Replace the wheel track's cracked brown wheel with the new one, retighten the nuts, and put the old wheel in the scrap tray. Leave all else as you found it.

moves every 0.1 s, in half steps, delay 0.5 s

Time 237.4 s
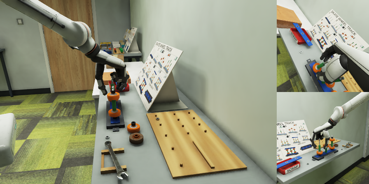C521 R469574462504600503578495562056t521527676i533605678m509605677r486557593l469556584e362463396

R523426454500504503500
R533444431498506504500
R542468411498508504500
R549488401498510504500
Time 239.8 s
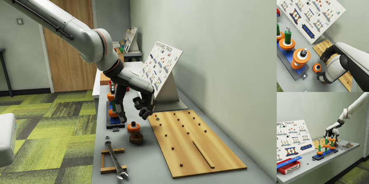C521 R495581408498600499588502548056t521527676i533605678m509605677r486557594l469555584e380466391

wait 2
R497514500
R496530501
R496536501
R497530500
R497526500
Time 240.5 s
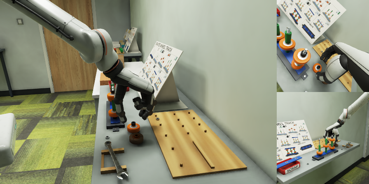C521 R495582408498600499588502548056t521527676i533605678m509605677r486557594l469555584e380466391

R497522500
R497512500
hold
hold
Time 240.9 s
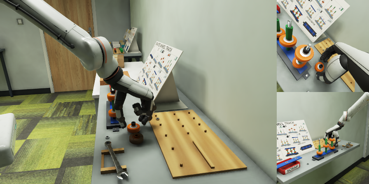C521 R495588408498600499588502548056t521527676i533605678m509605677r486557594l469555584e383467391

R500498500t500502500i500497500m500498500
Rt500505500i500495500m500496500
Ri500495500m500496500
Rt500504500i500495500m500496500
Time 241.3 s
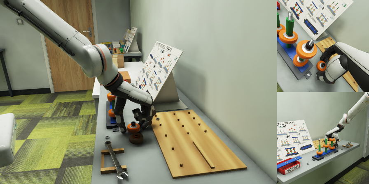C521 R495592408498600499588502548056t521527676i533605678m509605677r486557594l469555584e385468391

Rt500503500i500495500m500496500
Rt500503500i500495500m500496500
Rt500504500i500499500m500496500
Rt500501500i500499500m500501500
Rt500506499i500497499m500499499r500501498l501500499
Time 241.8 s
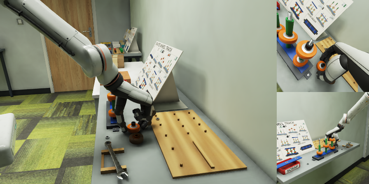C521 R495592408498600499588502548048t522531676i533601678m509601677r486557594l469555584e385468391

Rt501511497i500494498m500496498r500500496l501501496
Rt501514497i499492498m499493498r500500496
Rr500500496l501501496
Rt501513498r500500496l501501497
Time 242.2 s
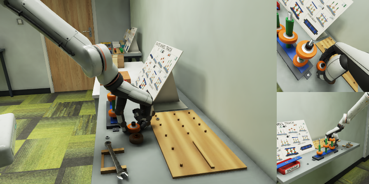C521 R495592408498600499588502548042t521533677i533596678m509597678r486557594l469555584e385468391

Rr500501496l501501497
Rr500501496l500501497
R497496500r500501496l500501497
R499484498
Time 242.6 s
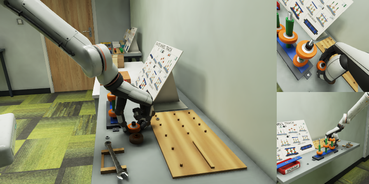C521 R495592408498600499588502548040t521535676i534596678m509597677r486557590l470556581e385468391

R500468500r500501496l500501497
R500454500
R497442500
R500424500r499502499l500500499
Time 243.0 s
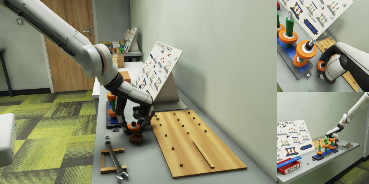C521 R495592408498600499588502548040t521535676i533596678m508597677r486558585l470558577e385468391

R500406500
R500400500
R498402504
R490418520
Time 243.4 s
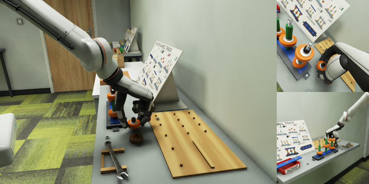C521 R495586408498600499588502548040t521535676i533596678m508597677r486559581l469559573e382467391

R481438540500496500500
R471460566500492500500
R461476584498492501500
R456484593498492501500
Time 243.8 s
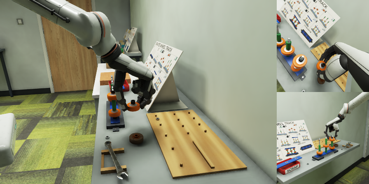C521 R495567408499600499588501548040t521535676i533596678m508597677r486560580l469559572e373464391

R454482594500490500500
R456482593503490500500
R457484592503492500500
R457484592501492502500
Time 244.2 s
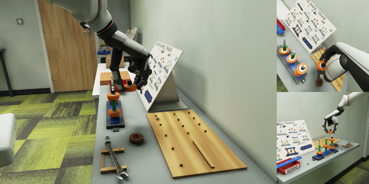C521 R491553417499600499587501550040t521535676i533596678m508597677r486560580l469559572e366463392

R458482589501492502500
R464486577503492500500
R470494562503492500500
R481512538
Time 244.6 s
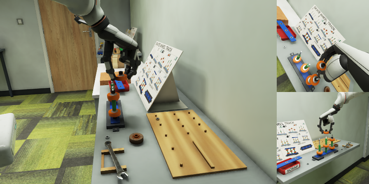C521 R481550438499600498583502556040t521535676i533596678m508597677r486560580l469559572e359462394

R491528517
R497522505
hold
hold
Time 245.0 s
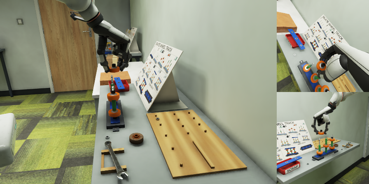C521 R472547459499600498579502561040t521535676i533596678m508597677r486560580l469559572e357462394

hold
hold
R499500498
hold
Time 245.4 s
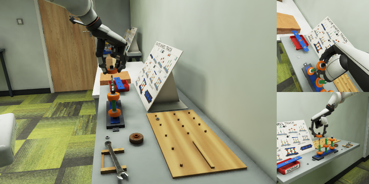C521 R470551463499600499579502562040t521535676i533596678m508597677r486560580l469559572e358462395

R496502498
R495504497
R496506498
R499504498
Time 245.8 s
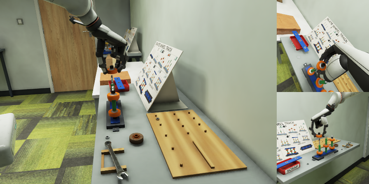C521 R470551463499600499579501562040t521535676i533596678m508597677r486560580l469559572e358462395

R499504498
R499506498
R499506498
R499504498
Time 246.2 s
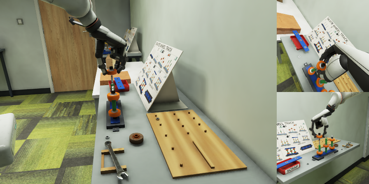C521 R469552463499600499579501562040t521535676i533596678m508597677r486560580l469559572e357462394

R499502498
hold
hold
hold
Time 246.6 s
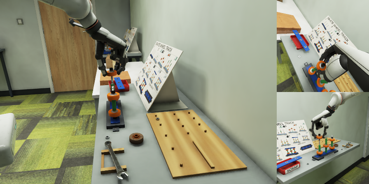C521 R469554463499600499579502562040t521535676i533596678m508597677r486560580l469559572e358462395

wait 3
R499498496
hold
R499498498
hold
R499500498
R499512498
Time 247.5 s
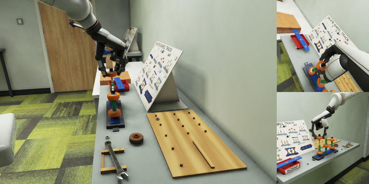C521 R469554463499600499579501562040t521535676i533596678m508597677r486560580l469559572e358462395

R499524498
R499530498
R499530498
R499532498
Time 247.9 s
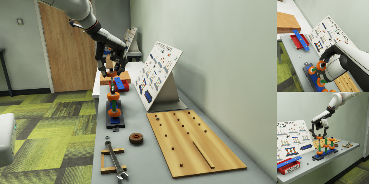C521 R469554462499600499579501562040t521535676i533596678m508597677r486560580l469559572e358462395

R499526498
R498520497
R498516497
hold
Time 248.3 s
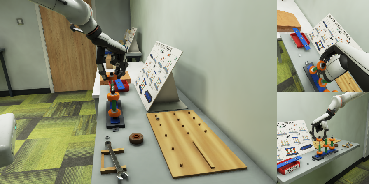C521 R469559462499600499579502562040t521535676i533596678m508597677r486560580l469559572e359462395

R499502498
hold
hold
Rt500507498i499496499m500497499
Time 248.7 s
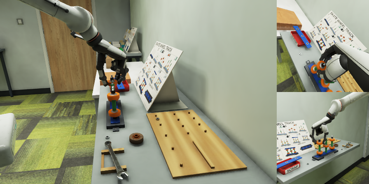C521 R469565462499600499579502562040t521535676i533596678m508597677r486560580l469559572e361462396

Rt501500500i500499500m500499500
Rt500499500i500501500m500501500
Rt500499500i500502500m500502500
Rt500498500i500502500m500502500
Rt500497500i500503500m500503500
Rt500497500i500503500m500503500
Ri500503500r500497504l500499502
Ri500502500r500498509l501497507
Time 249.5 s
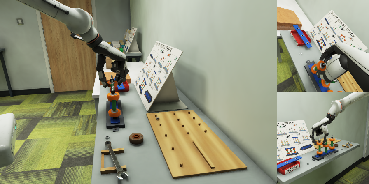C521 R469566462499600499579501562043t522534676i533597678m508598678r486560580l469559572e361462396

Ri500502500m500501500r500500507l501498505
R499498498i500501500r500500504l502497505
R499496498r500500503l501498504
R499486498r500500503
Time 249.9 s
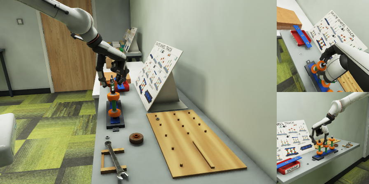C521 R469566462499600499579501562049t521531676i533601678m508602678r486560580l469559572e361462396

R499470498r500500503l500500503
R501462504r500500503
R500466513500502500500l501501502
R499480531500506500500r500499502
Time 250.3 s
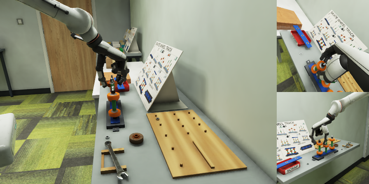C521 R469566462499600499579502562051t521530676i534603678m508603678r486558588l470555580e361462396

R498500550500510500500
R499516570500514497500l500500501
R499524587500518497500
R498526601502520496500
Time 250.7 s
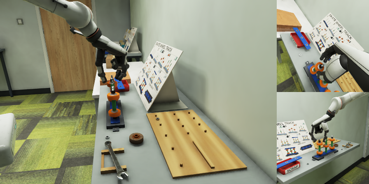C521 R469560463499600499579501562051t521530676i534603678m508603678r486558592l469555583e360462395

R499528605501522494500
R497528606502522493500
R498528608503522495500
R497526604503522495500
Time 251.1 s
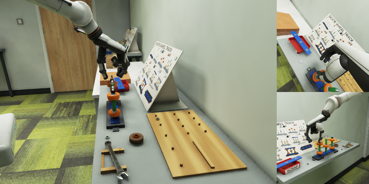C521 R469561479499600499585501552051t521530676i534603678m508603678r486557594l470555585e365463401

R497526604503520495500
R499526592502518496500
R499524577502516496500
R498528552502512496500
